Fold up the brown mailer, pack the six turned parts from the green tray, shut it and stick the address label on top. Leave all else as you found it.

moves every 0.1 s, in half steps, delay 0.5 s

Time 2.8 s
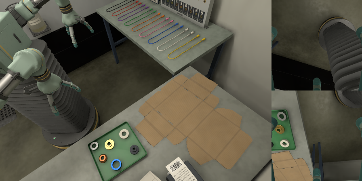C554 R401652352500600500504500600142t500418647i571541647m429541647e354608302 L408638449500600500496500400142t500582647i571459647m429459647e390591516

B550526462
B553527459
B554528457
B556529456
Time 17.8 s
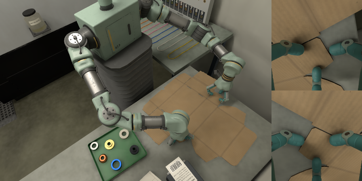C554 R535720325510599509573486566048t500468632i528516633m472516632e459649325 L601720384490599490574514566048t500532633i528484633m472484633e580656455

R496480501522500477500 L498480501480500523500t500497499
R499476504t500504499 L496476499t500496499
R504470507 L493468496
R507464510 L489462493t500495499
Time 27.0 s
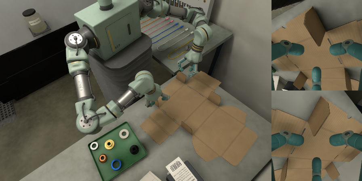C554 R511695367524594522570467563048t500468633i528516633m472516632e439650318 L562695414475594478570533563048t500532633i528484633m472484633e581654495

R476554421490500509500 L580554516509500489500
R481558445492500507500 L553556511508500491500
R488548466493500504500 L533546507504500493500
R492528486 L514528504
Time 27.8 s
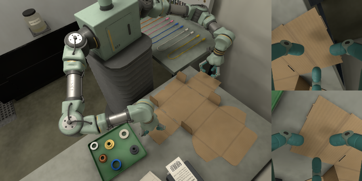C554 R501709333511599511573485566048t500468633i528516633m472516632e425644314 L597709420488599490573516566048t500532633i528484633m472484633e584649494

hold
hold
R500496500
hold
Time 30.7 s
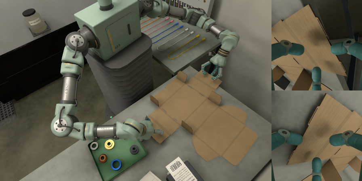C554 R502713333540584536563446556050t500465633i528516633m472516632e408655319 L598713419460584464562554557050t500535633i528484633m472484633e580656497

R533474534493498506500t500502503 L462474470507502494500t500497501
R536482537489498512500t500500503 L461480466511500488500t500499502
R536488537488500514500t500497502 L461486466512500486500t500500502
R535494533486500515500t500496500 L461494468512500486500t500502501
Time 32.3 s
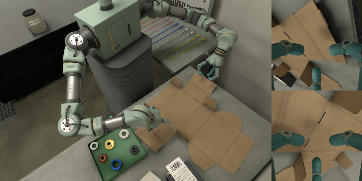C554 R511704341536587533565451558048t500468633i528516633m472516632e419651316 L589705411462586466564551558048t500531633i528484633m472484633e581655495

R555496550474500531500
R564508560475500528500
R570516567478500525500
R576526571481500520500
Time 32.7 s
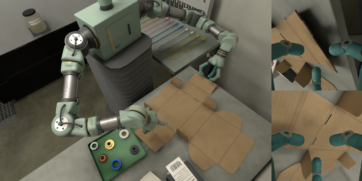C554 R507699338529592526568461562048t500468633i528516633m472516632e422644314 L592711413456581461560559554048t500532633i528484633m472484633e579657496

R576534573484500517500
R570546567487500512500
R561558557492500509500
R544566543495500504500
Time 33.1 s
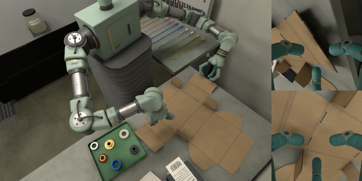C554 R517700346512599511573484566048t500468633i528516633m472516632e447640317 L592711414456581461560559554048t500532633i528484633m472484633e580657496

R530562529
R513552515
R502538506
R498526501
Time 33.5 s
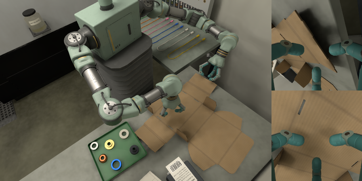C554 R531707359501600501574499567048t500468633i528516633m472516632e469642328 L592711414456581461560559554048t500532633i528484633m472484633e580657496

R498516499
R498508501
hold
Rm500500501
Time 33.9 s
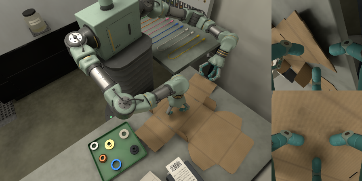C554 R536718364499600500574501567048t500468633i528516633m472516632e473649334 L592711414456581461560559554048t500532633i528484633m472484633e580657496

hold
hold
R496498499i499501502m500501502 L499488502t500497500i496502500m504502500
R493490496502500499500m499501502 L501478504t500496500m504503500
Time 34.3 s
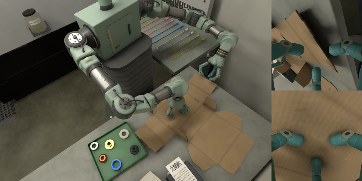C554 R536720364500600500574500567048t500468632i528516632m472516632e473650334 L592711414456581461560559554048t500532633i528484633m472484633e580657496

R482480476505500496500 L501462504i495502500m504503500
R469474453508498491500 L496452501502500499500t500495500i495502500m504503500
R455476428511496488500i500500499m500500499 L479444487503498497500t500494500i496503500m504503500
R448486411512496486500 L462444472505498494500i496503500m504502500
R457496404511498488500 L447446457506498492500t500496500i496503500m505502500
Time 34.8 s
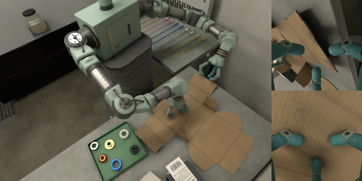C554 R536720364500600500574500567048t500468633i528516632m473516632e473650334 L592710414456581461560559554045t500530633i526485633m474484633e580657496

R476502405508498491500 L442448453508498491500t500497500i495502500m505502500
R508506416505500494500 L444454452506500492500t500497500i495502500m504503500
R533508429 L449462457503504491500t500496500i495503500m504503500
R548508446 L461474466499512490500t500496500i496503500m504503500
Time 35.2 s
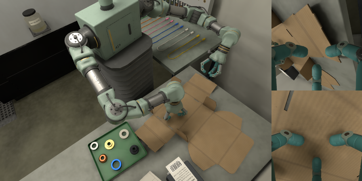C554 R530717352506600506573492568048t500468633i527516633m472516633e460649325 L590701412458582462561557556031t500523633i521488633m479488633e581653497

R548506458 L470482476497520489500t500496499i496503500m505502500
R537506478 L476490482495526489500t500496499i495503500m505502500
R524504495 L479494485492528488500t500495500i495503500m505503500
R512502507 L481496485492528488500t500496500i495503500m505503500
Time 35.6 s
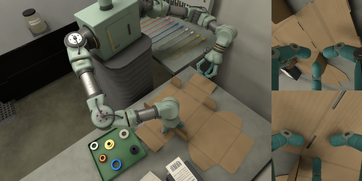C554 R528718338510599510572486568048t500468633i527517633m472516633e453649322 L581694404462586465563552558022t500520633i516490633m483490633e582652493

R508500512 L481496485492528488500t500496500i495503500m505503500
R510496520 L480496483492530488500t500495500i495503500m505503500
R514498527 L481496485492530488500t500495500m504503500
R518498532 L481496485492530486500t500495500
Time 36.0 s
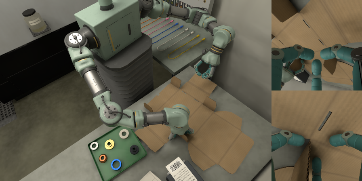C554 R537719331510599510572486568048t500468633i527517633m472516633e461648325 L576691400464587467573548549011t500515633i511494633m489493633e584652488

R521498534 L481494485492528488500t500499499i497501498m503501498
R521496534 L481494485492528488500t500493495i489506492m510506492
R518496532 L481496485494528487500t500486489i481511482m519511482
R513498523 L481496485493528485500t500480483i474514471m526515471
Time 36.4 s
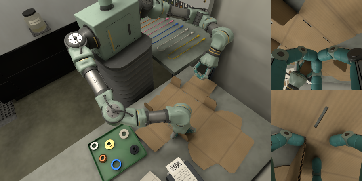C554 R539720334510599510572486568048t500468633i527517633m472516633e463649327 L573691397465589470584544532001t500510633i507497634m493496634e584651484

R507496517 L478494484492528486500t500480482i473514469m527515469
R494494508t500500499 L479494485492528488500
R481490506 L481496485492528488500
R458486513500502500500 L481496485492528488500
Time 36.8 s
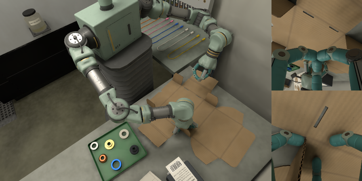C554 R543720339510599510572486568048t500468633i527517633m472516633e467649329 L570691394467590471591538513000t500508633i506498634m493497634e585650481

R439480525 L480496483492528488500
R420476541t500500501 L478496482492528488500
R411474544502502499500 L475496478495526489500
R404474521503502497500 L464502469495520491500
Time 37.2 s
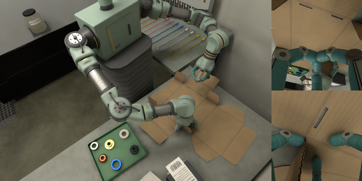C554 R544719342510599510572486568048t500468632i527517633m472516633e468649330 L567690391470591473595529493000t500507632i505498633m495498633e586648476

R400474488505500494500 L452508458496512495500
R400474459507500494500 L441512449e483526436
R399476443508500493500 L438514446
R403484433508500493500 L446510453
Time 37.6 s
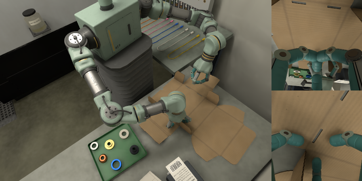C554 R534716347510599509573486567048t500468632i527517633m472516633e461649326 L564690388472592474595522477000t500507632i505498633m495498633e586648473

R410492431507500494500 L461506466
R428498442505500496500 L480502483
R450500459503500497500 L492500494
R473500479
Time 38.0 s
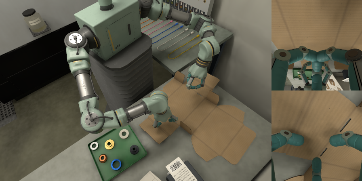C554 R514711343514598513573481566048t500468633i527517633m472516633e438648317 L554692379473593474593519469000t500507632i505498633m495498633e583651462

R489498493
hold
hold
hold
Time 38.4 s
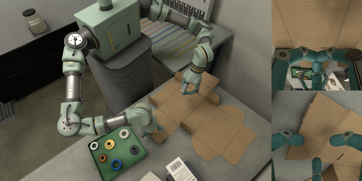C554 R500711332518597516572476565048t500468633i527517633m472516633e420646315 L549694374473593474593519470000t500507632i505498633m495498633e582653457

R502508501500498500500 L483506493
R505518503500496500500 L466516479
R506530505502496499500 L442530461498502501500
R505534503501498498500e510514505 L428540449497502503500
R504530501503498497500 L418546441
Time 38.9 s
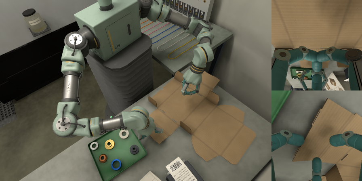C554 R499711331518597516572476565048t500468633i527517633m472516633e418646315 L549694374473593474593519470000t500507632i505498633m495498633e582653457

R502522501503500495500 L417548439497500503500
L419552439
L425556439496500501500
L436556446496500501500
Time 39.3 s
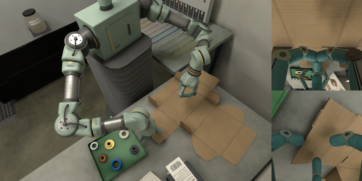C554 R500715331518597518571475566048t500468633i527517633m472516633e420648315 L543698369472592474593519469000t500507632i505498633m495498633e578657450

L449556455
R504496507503500497500 L469550472
R508494512507500494500 L484542488
R513490517511500488500 L496530499
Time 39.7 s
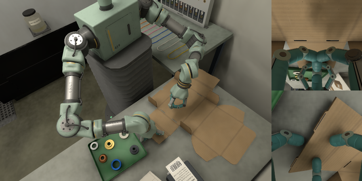C554 R501719331520596519570472566048t500468633i527517633m472516633e419650316 L528707358470592473593521468000t500507632i505498633m495498633e568664438

R516486518516500483500 L499520502
R515476516521500479500t500500499
R512468511524500476500
R509462508525500474500
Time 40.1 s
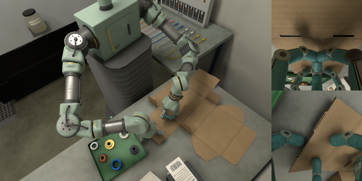C554 R501719332521596520569471566048t500468633i527517633m472516633e419650316 L519717350470591472592521468000t500507632i505498633m495498633e561670433

R509460510525500472500
R515456516525500472500t500501500
R524454524525500472500
R532458530524500474500
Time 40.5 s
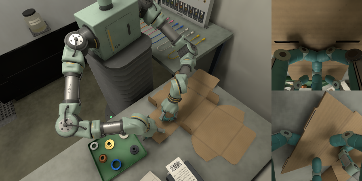C554 R504716335531590530566457562048t500468633i527517633m472516633e415652317 L519719349470591471593520468000t500507632i505498633m495498633e560671433

R538466535521500479500
R536478535516500485500
R530488529509500489500
R518494520505500494500t500502500
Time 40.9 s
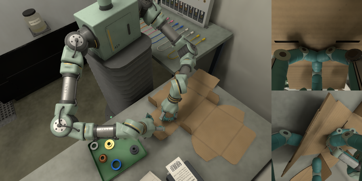C554 R506708337545578543557438554049t500467632i527517633m472516633e410655319 L519720349470591471593520468000t500507632i505498633m495498633e560671433

hold
hold
hold
R493500496497500503500t500502500 L504502505t500481483i474514471m526514471
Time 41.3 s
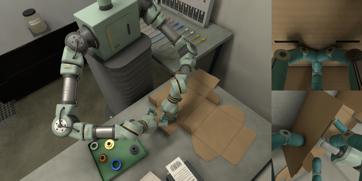C554 R512702343554566552548425545049t500467633i527517633m472516633e411659321 L519720349470591471592520468000t500507632i505498633m495498633e560671433

R484502488490500509500 L507490510t500490490i484509482m516509482
R469508474482500518500t500502500 L519468521t500508499i505497496m495497496
R459508466476500526500 L533446534500500500500t500523501i521487500m479487500
R457498467471500530500t500500501 L550430550501500498500i522486501m478486501
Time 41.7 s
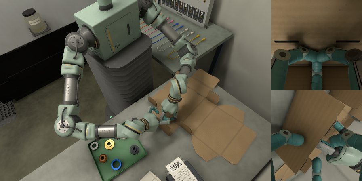C554 R514702344555565553547424544049t500467633i527517633m472516633e411660321 L519720349470591471593520468000t500507632i505498633m495498633e560671432

R465482473470500532500t500499500 L563428563505500496500t500518502m482489503
R484466488470500532500 L571430570507496496500
R503456503470498532500 L576438573510492497500
R524460524471492528500 L579452576510482499500e544468564
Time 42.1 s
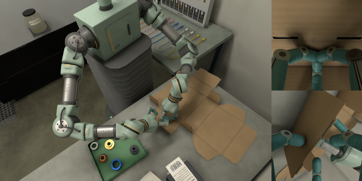C554 R511703342552570549551428548048t500469633i527517633m472516633e411657320 L520718351470591472593521468000t500508631i506498631m495498631e562670434

R538470537473484521500 L582464580513472500500
R548484548477474513500 L584474583515464502500
R553492553479468506500 L585476583518462503500
R555498557482462501500 L585478581518460503500
